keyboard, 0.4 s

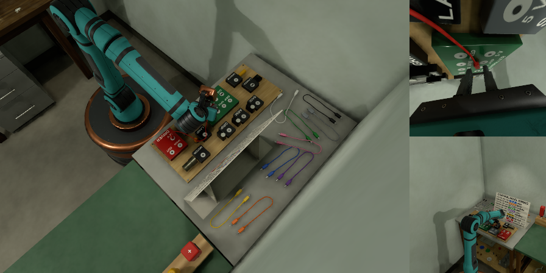R -39 970 612, 31 67 68, -91 0 42, 24. Camera 1019, -6 90 43, 100 7 0

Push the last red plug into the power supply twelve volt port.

> d1 f7 w2
